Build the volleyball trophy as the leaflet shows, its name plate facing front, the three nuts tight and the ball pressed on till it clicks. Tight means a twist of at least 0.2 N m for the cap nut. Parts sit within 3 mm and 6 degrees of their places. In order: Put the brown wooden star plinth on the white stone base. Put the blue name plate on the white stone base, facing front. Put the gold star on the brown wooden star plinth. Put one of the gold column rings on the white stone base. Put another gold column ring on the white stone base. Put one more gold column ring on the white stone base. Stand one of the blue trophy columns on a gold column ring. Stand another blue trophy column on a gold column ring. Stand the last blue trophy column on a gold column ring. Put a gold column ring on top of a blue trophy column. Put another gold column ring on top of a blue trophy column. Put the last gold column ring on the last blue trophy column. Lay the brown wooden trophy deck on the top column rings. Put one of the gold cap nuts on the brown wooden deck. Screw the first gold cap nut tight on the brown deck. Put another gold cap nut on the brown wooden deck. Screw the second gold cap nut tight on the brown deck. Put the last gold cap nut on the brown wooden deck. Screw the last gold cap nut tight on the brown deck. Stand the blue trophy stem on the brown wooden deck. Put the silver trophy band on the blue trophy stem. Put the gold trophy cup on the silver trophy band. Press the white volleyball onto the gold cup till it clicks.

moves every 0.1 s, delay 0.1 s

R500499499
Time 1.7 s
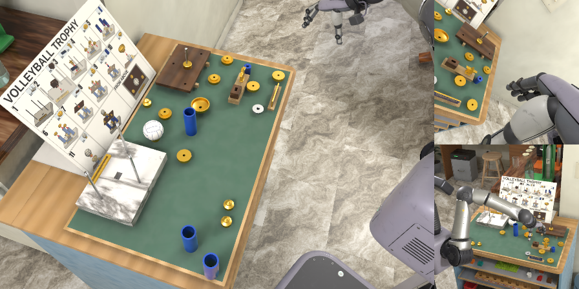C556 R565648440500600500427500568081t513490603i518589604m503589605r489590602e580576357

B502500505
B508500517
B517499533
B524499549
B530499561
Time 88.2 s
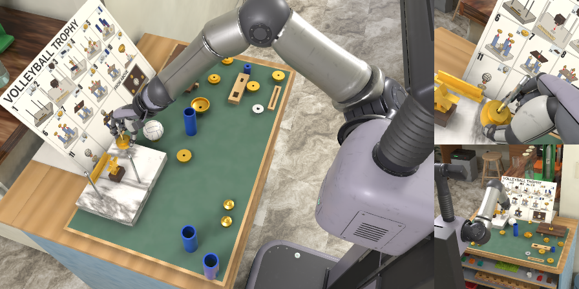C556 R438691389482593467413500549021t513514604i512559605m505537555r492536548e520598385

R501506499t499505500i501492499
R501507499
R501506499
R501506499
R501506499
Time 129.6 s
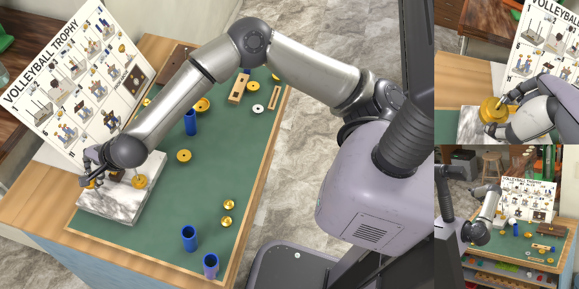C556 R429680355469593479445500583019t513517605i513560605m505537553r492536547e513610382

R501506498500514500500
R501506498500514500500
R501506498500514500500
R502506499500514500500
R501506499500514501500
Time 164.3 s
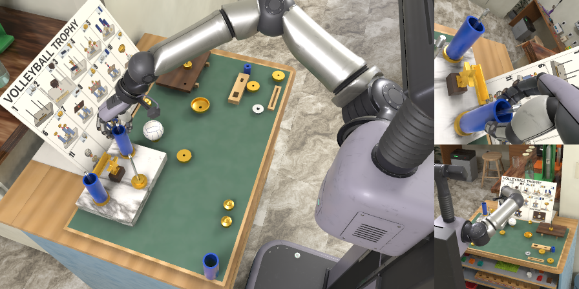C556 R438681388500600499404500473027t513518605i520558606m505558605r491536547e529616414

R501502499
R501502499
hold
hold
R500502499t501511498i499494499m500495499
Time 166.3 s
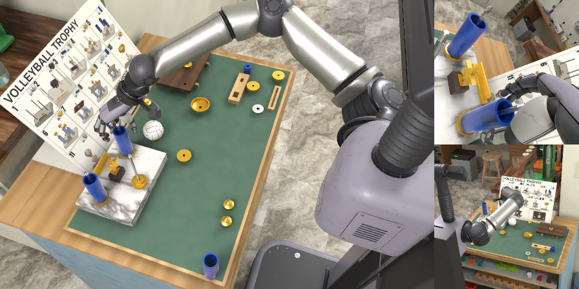C556 R438682388500600499404500473052t513507605i520572606m506572605r492534555e529616414

R501485498
R501480498
R501473499
R502467498
R506462492e509485500
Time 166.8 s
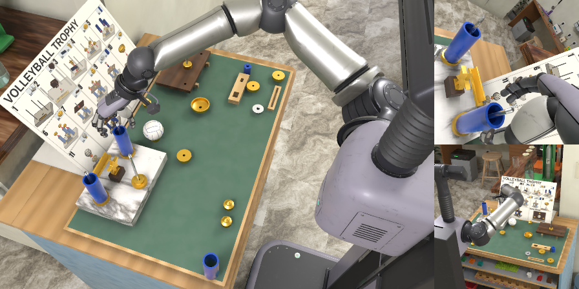C556 R439674387500600499404500473052t513507605i520572606m506572605r492534555e531612414

R513463484501499500500
R521473471501498500500
R527486462500497500500
R531495455500497500500
R533498453500497500500e510478493
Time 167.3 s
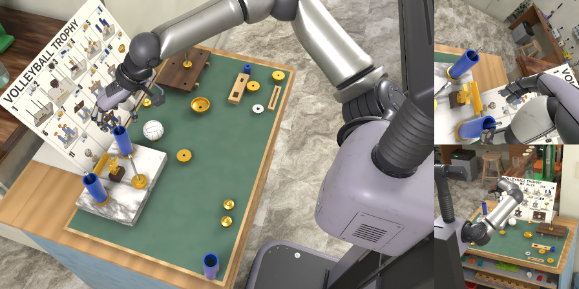C556 R446663378500600500404499471052t513507605i520572606m506572605r492534555e536603413

R534499452500497500500
R534500452
R534500452500497499500
R534500453500497499500e504479482
R534501454500497499500
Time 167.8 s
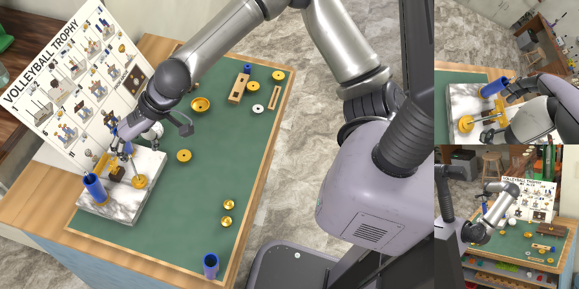C556 R460663357500600500406500467052t513507605i520572606m506572605r492534555e539592406

R533502455500497500500
R533505456500497500500e502481475
R534509456500497500500
R535511456499497500500
R535511456499497500500e498486469
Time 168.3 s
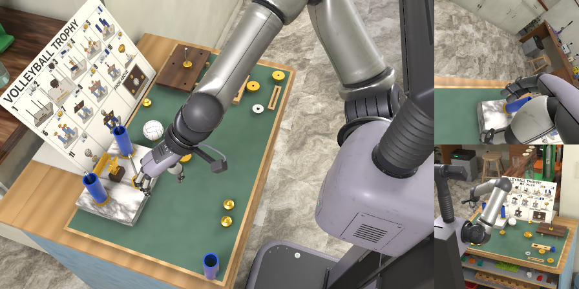C556 R475665338499600500407500463052t513507605i520572606m506572605r492534555e539584394

R534511456500497500500
R534512456500497499500
R534513456500497499500
R533515458500497500500
R527524466500497500500e482508473
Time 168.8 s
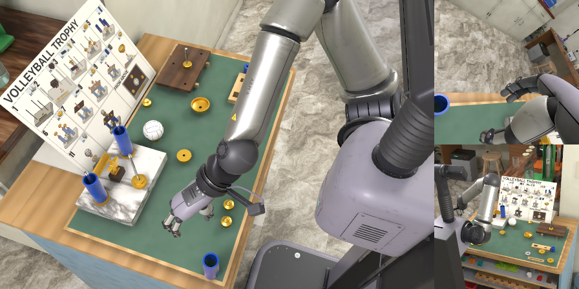C556 R490670319500600500409500459052t513507605i520572606m506572605r492534555e537580380

R518533475
R509538487
R503537495
R501532499
R500527500
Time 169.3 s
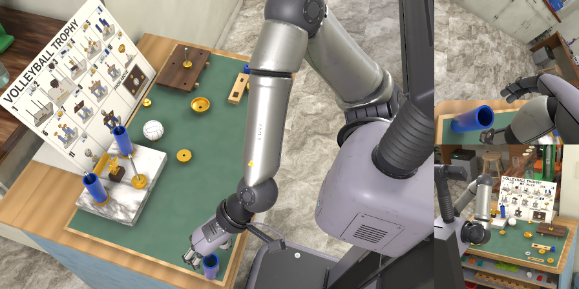C556 R496684311500600500410500457052t513507605i520572606m506572605r492534555e526589373

R500519499
R500513500
hold
hold
R500500500
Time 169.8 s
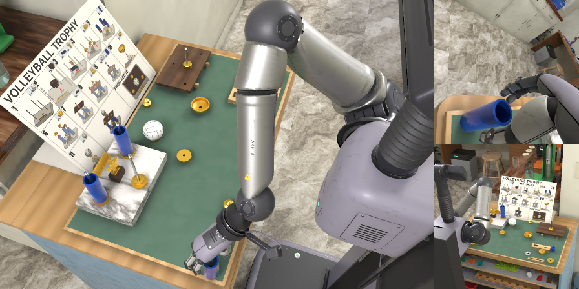C556 R496691311500600500410500457052t513507605i520572606m506572605r492534555e522593373

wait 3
R499500499t500503500i500498500m500496500
Rt500504500i500497500m500495500
Ri500497500m500495500
R499500500t500504500i500497500m500495500
Ri500496500m500495500
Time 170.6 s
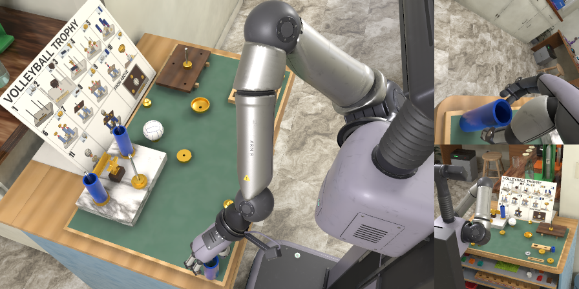C556 R495691311500600500410500457045t513510605i520569606m506567605r492534555e522594373

R500500500t500504500i500495500m500495500
Rt500504500i500494500m500495500
Rt500504500i500494500m500495500
Rt500505500i500493500m500495500
Rt500505500i500493500m500495500
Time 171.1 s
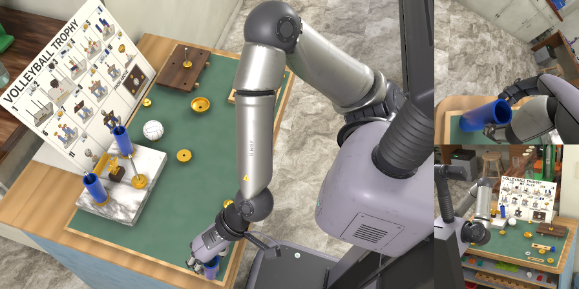C556 R495692311500600500410500457032t513516605i520561606m505559605r492534555e521594373

Rt500501500i500493500m500499500
Rt500504499i499497499m500498499
Rt500510498i499496498m500496498r500500499
Rt501514497i499496498m500495498r500500497
Ri499495499
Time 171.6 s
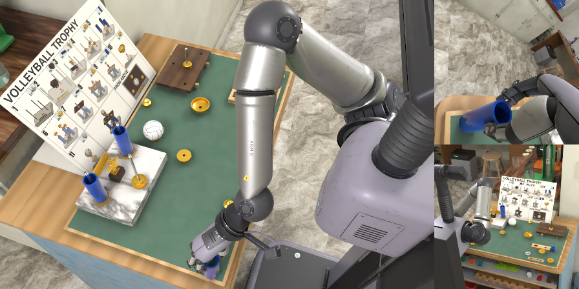C556 R495692311500600500410500457028t513517605i520557605m505557605r492534555e521594373

R500499500i499494499
R500496500t501511498r500500498
R500491500m500494498r500500498
R499484500
R499477501r500500498
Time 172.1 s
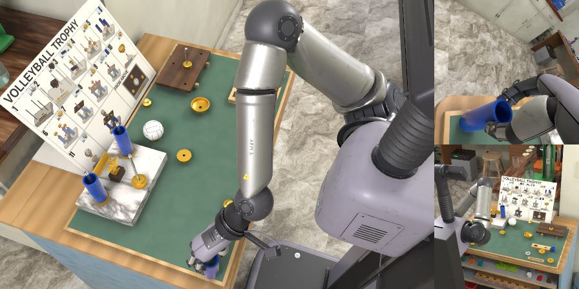C556 R495690311500600500410500457027t513518605i520558606m506557605r492534551e523592373

R496470505
R492465510500501500500e528474509
R485464518r500501498
R478466524500502500500
R473468529500503500500
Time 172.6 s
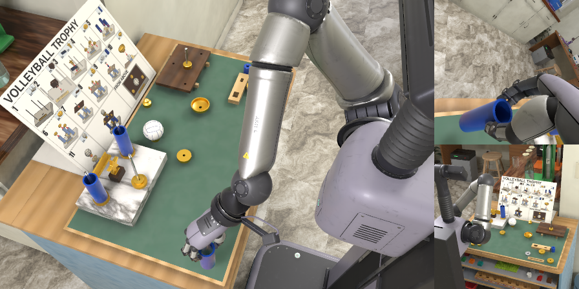C556 R491677315500600500409500458027t513517605i520558606m506557605r492534549e534582378

R471469532500503500500
R471470533500503500500r500501499
R472470533500503500500t501512497i499493498
R472471533500503500500m499494498
R472470533500503500500
